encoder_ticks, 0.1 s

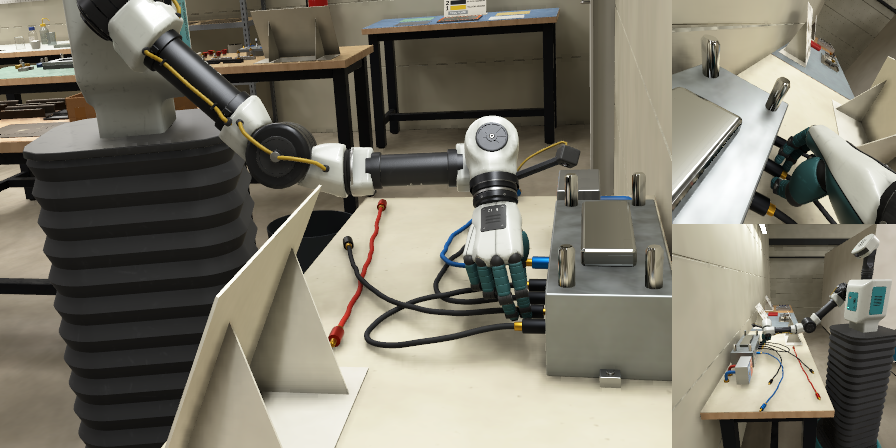R joints 38 12 51 -29 -88 105, 538 -465 56, 16 -6 -99, -33 -95 0, 15, tips 15 30 125, 24 62 126, 6 58 126, -10 40 66, -22 39 60. Torso joints 447. Base. Camera 322 -1542 521, -1 96 -29, 100 -1 -9
2480,2189,2625,1723,1042,3247,15,15,30,125,24,62,126,6,58,126,-10,40,66,-22,39,60,447,0,0,2048

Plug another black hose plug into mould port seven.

2469,2193,2644,1728,1051,3222,0,16,43,121,23,53,124,6,54,123,-10,40,65,-21,39,59,447,0,0,2048
